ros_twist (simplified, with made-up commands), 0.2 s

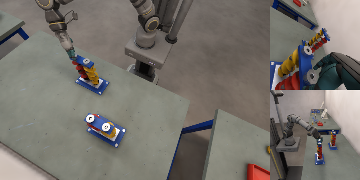R 459 -226 1014, 0 -1 -100, 69 72 0, 30, tips 13 10 104, 12 70 106, 5 36 63. Base. Camera 707 188 1502, -41 -12 -90, -44 89 8

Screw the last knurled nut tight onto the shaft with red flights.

twist: {linear: {x: 0.000, y: 0.001, z: 0.002}, angular: {x: 0.00, y: 0.03, z: 1.78}}
gripper: {position: 0.026}
thumb: {thumb_x: 0.000, thumb_y: 0.000, thumb_z: 0.000}
index: {index_x: 0.001, index_y: -0.008, index_z: 0.000}
middle: {middle_x: 0.000, middle_y: 0.000, middle_z: 0.000}
cmd_vel: {linear: {x: 0.000, y: 0.000}, angular: {z: 0.00}}
